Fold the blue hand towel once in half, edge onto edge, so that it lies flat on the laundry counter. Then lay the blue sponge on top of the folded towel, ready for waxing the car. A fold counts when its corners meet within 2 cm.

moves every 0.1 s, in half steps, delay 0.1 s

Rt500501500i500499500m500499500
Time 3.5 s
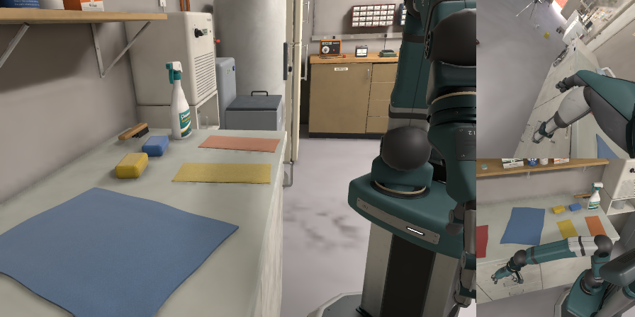C522 R559559322501600500463500407096t515488623i521606624m504606625e597490431

R486500509500504500500t500512501i500488501m500488500
R468502522503508499500t500512501i500486501
R448502534504514497500t500514500i500487500m500488500
R432502544504518497500t500512500i500489500m500488500
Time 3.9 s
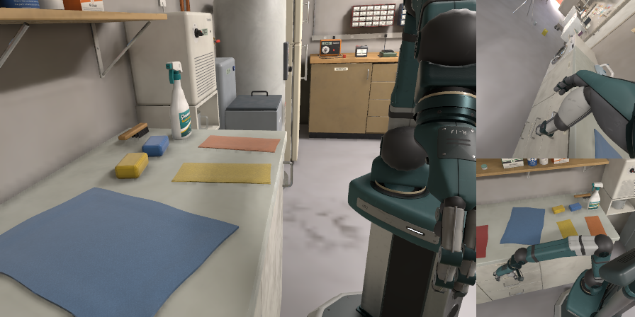C522 R553560326502600501457502410076t515501624i521591625m504594625e597490432

R421502551505520498500t500506500i500495500m500489500
R414502557505522498500t500505500i500496500m500495500
R413504558505524498500t500504500m500500499
R414506561505524498500t500512500i500493500m500499500
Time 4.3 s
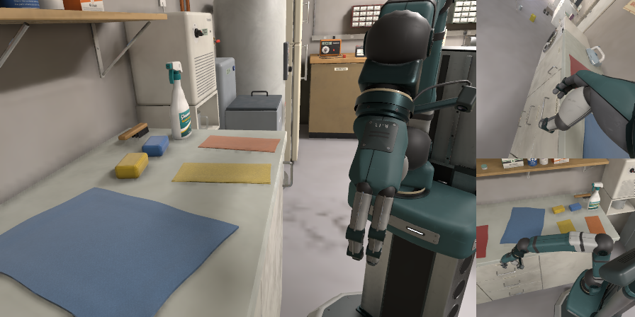C522 R536560337504600504443506418060t515509624i521584625m504585625e596490433

R414510566505524498500t500505500i500497500m500497500
R416512571505524498500t500498500i500501500m500498500
R421516574505522498500
R425520578505522498500
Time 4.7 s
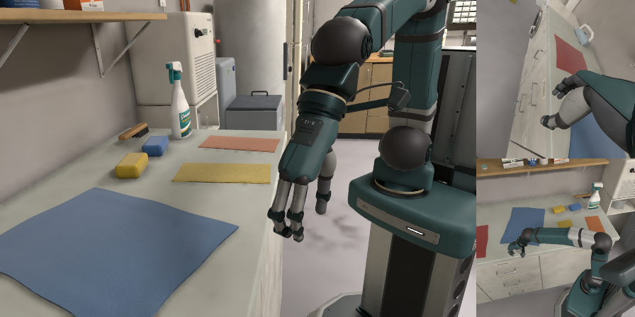C522 R519563351508600506429510430055t515512624i521583625m504583625e594490433

R431524581505524496500t500498500
R434526583505524496500
R439530588505522496500
R444532590505522496500
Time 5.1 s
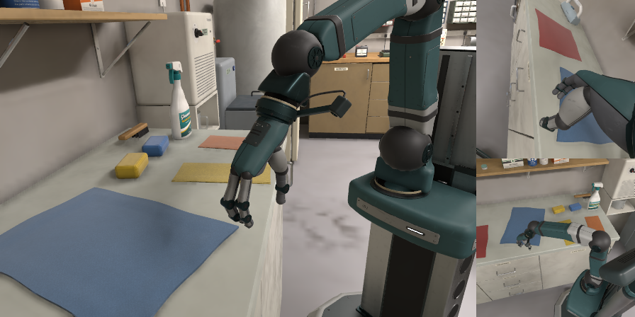C522 R506569368512599508418515444057t515511624i521583625m504583625e591490433

R448532586504522497500
R453532581504520497500
R459530574504518497500
R465524563502516496500
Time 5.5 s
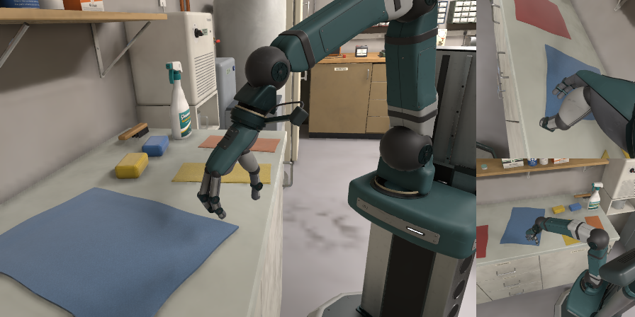C522 R496576385517598507411518458057t515511624i521583625m504583625e587491433

R472520553501512498500
R477516544503508499500
R484508530501506498500
hold
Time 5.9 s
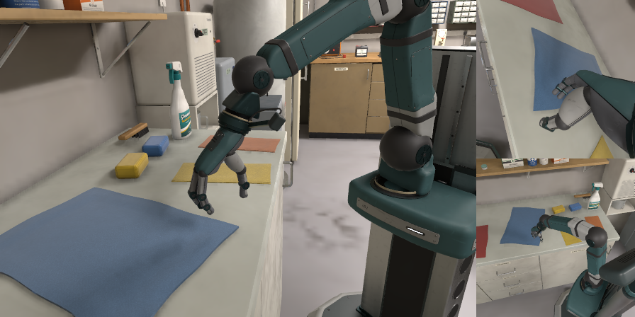C522 R492579393519598507409520465057t515511624i521583625m504583625e584491434

hold
hold
R499502502
hold
R500504500
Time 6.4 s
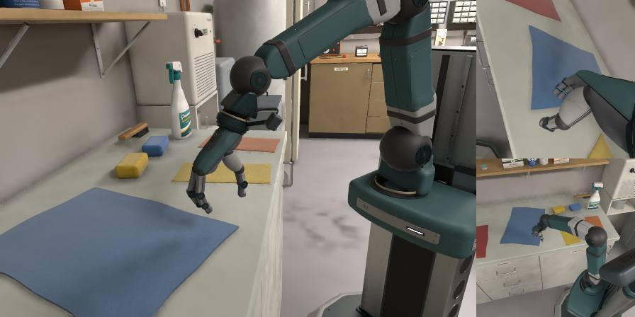C522 R492579394519598507408520465057t515511624i521583625m504583625e584491434

R500516500
R500530500
R500534500
R500532500
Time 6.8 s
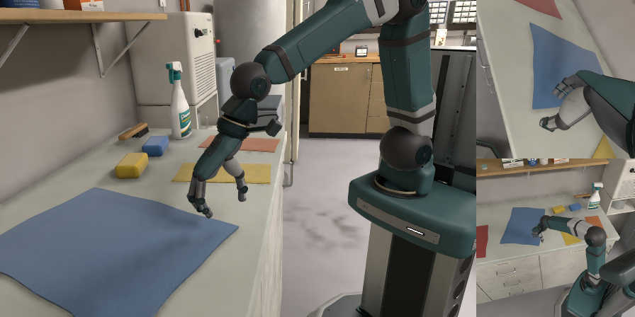C522 R492584394519598507409520465057t515511624i521583625m504583625e582492433

R500526500
R500520500
hold
hold
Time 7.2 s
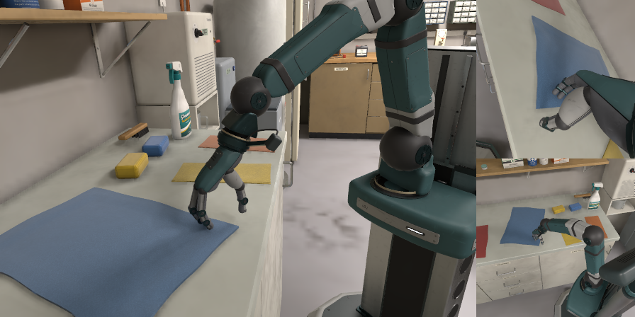C522 R491589394519598507408520465057t515511624i521583625m504583625e581492432

hold
R499502502
R500504500
R500506500
hold
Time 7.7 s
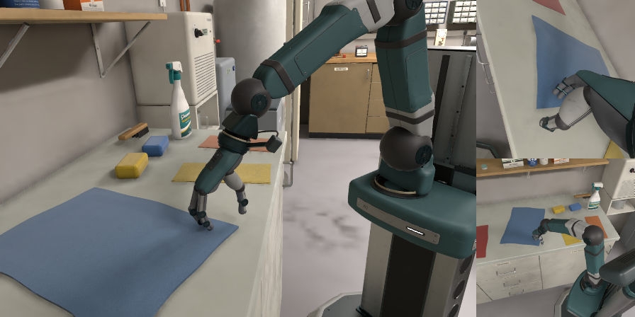C522 R491589394518598507408520465057t515511624i521583625m504583625e581492432

Rm500501501
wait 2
R510506519501502498500
R521506538501506498500m500502500
R527504548501508498500i500501500
